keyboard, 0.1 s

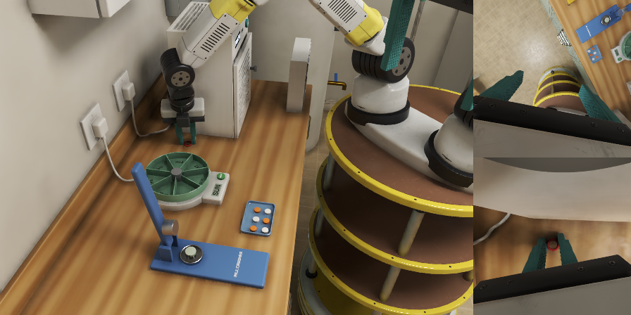R -147 701 927, -1 97 23, 100 0 6, 24. L 242 250 458, 0 100 0, -55 0 83, 110. Camera 716, 0 64 77, 100 1 0

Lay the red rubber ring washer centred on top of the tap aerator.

R> r10 s4 q1 x8
